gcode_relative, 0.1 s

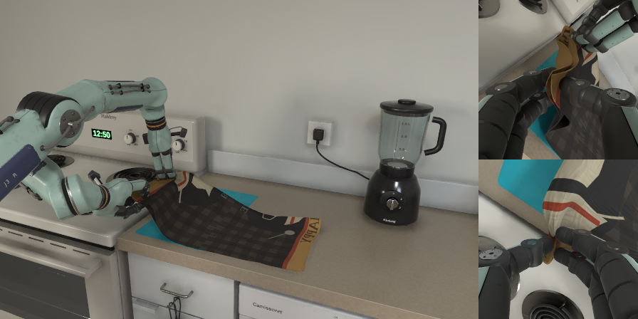R 849 -216 127, 29 0 -96, -87 -42 -26, 0, tips 0 -17 175, 15 6 178, -15 4 178. L 671 -234 116, 92 5 -40, 35 -57 74, 0, tips 0 13 177, 15 -7 178, -15 -6 179. Camera -139 -862 569, 88 35 -32, 38 -93 1

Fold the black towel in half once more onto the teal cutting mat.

T1 G91 G1 X10.1 Y13.8 Z9.8 A-0.9 B-2.4 C3.6 S0.0
T2 G91 G1 X10.2 Y15.4 Z8.5 A2.3 B0.2 C-1.8 S0.0
